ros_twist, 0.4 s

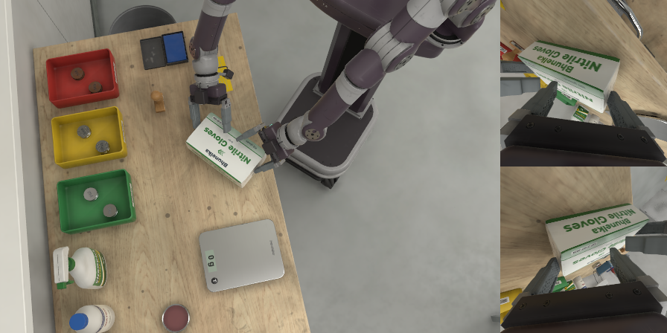R 524 -216 982, 59 46 -66, -25 89 39, 94. L 531 -76 977, 50 -54 -67, 39 84 -39, 94. Camera 863 140 2199, -23 -15 -96, -55 84 0

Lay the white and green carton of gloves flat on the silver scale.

right_twist: {linear: {x: 0.000, y: -0.001, z: 0.082}, angular: {x: 0.00, y: 0.00, z: 0.00}}
right_gripper: {position: 0.094}
left_twist: {linear: {x: 0.000, y: 0.000, z: 0.083}, angular: {x: -0.01, y: -0.01, z: 0.00}}
left_gripper: {position: 0.094}
